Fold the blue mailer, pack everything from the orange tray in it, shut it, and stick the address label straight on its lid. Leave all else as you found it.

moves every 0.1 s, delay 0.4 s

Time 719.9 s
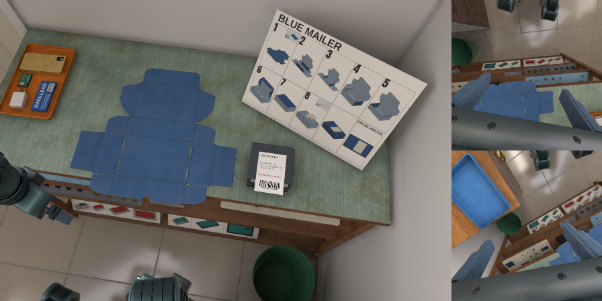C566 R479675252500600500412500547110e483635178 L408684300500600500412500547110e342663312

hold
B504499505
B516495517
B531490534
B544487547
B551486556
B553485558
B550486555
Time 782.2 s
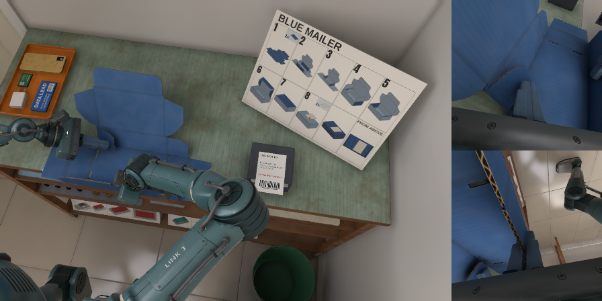C566 R433739326457590507484501401003e508646289 L418738360582558505506500400000e313675324

hold
L490499495500503500500
L479497490500506500500
L473498491500506500500
L473498494500505500500
L473499498499504500500
L472499499499504500500
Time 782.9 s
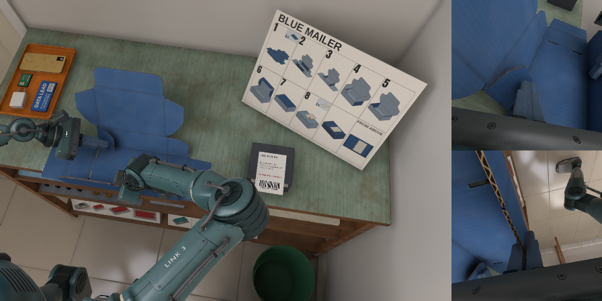C566 R433739326457590507484501401003e508646289 L415737358582558503503501400000e309675322

L472500498500504500500
L473500495500504500500e483495490
L474500491500503500500
L475500489500503500500
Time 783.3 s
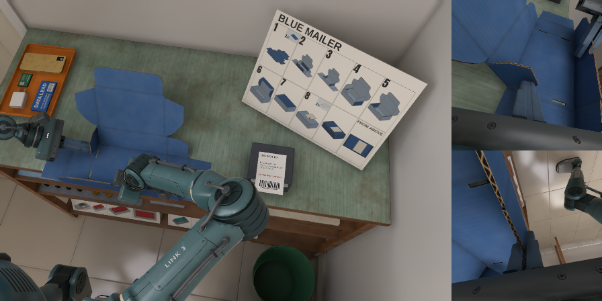C566 R433739326457590507484501401003e508646289 L403736356582558497496500400000e300675317

L478500485500504500500
L480500482500504500500
L483501478500503500500
L486501476499503500500
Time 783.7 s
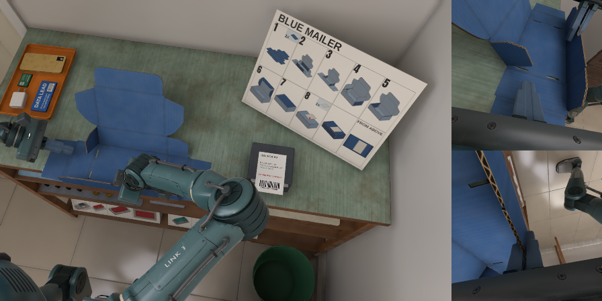C566 R433739326457590507484501401003e507646289 L391736353581558493491501400000e292673312

L490501474499503500500
L494501473
L498503472500501500500
L503503473500502500500
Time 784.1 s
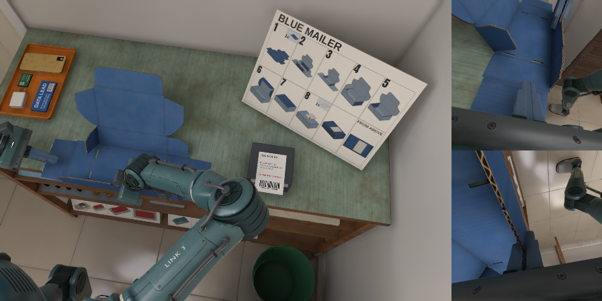C566 R433739326457590507484501401003e507646289 L382736344581558489486501401000e285672306

L511502478
L519502483
L525502489e512503513
L524502494
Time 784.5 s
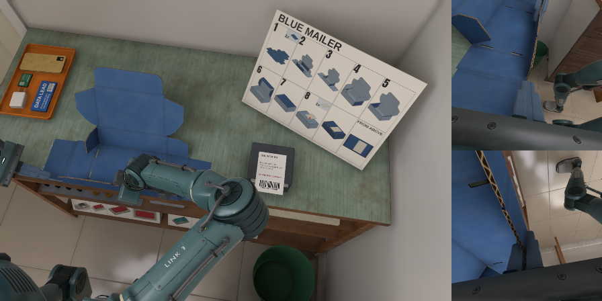C566 R433739326457590507484501401003e507646289 L380737332581558487483501401000e281670302

L515501498
L505501500
hold
hold
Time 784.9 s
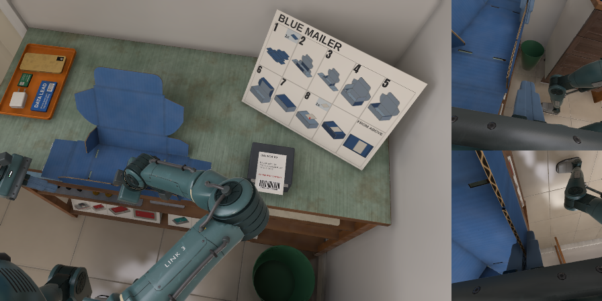C566 R433739326457590507484501401003e507646289 L389737326580558486482501402000e285672306

L501500507
L502500513
L504500515
L504501515
